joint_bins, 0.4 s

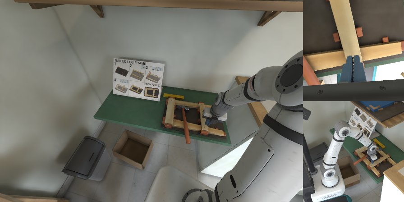R joints -8 20 125 0 30 -1, 489 62 907, 8 2 -100, 15 -99 0, 2. Torso joints 477. Base. Head 29 47. Camera -6 189 1508, 60 33 -73, 49 -87 0

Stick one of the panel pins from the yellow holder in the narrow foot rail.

127 132 125 127 133 132 0 128 128 128 128 128 128
